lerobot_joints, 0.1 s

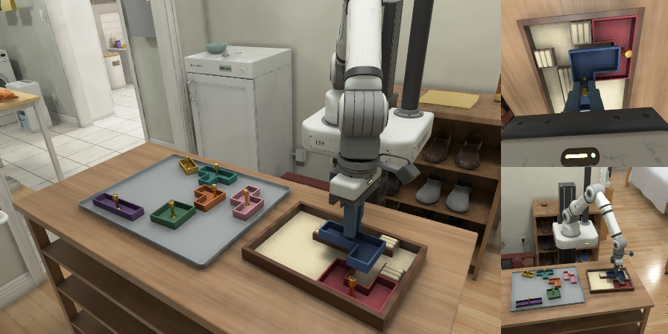R joints -23 38 98 0 44 118, 578 220 955, 0 0 -100, 100 -8 0, 12. Torso joints 555. Base. Camera 1131 409 1378, -71 -54 -45, -58 81 -6
{"j1.pos": -23.1, "j2.pos": 38.0, "j3.pos": 97.7, "j4.pos": -0.3, "j5.pos": 44.1, "j6.pos": 117.7, "grip.pos": 11, "t1.pos": 555.2, "forward.pos": 0.0, "left.pos": 0.0, "turn_left.pos": 0.0}

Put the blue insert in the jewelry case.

{"j1.pos": -23.1, "j2.pos": 38.6, "j3.pos": 97.8, "j4.pos": -0.3, "j5.pos": 43.4, "j6.pos": 117.7, "grip.pos": 6, "t1.pos": 555.1, "forward.pos": 0.0, "left.pos": 0.0, "turn_left.pos": 0.0}
